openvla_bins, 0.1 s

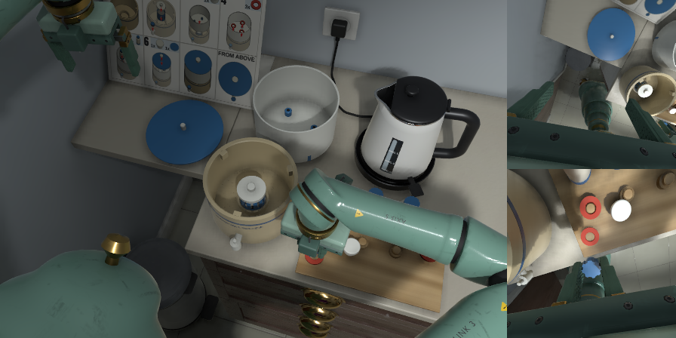R 112 149 846, 6 51 86, 92 31 -24, 27. L -265 -180 780, 6 50 86, 99 9 -12, 110. Camera 919, -6 -50 -86

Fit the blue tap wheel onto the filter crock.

114 125 125 128 127 126 0 128 128 128 128 128 128 255
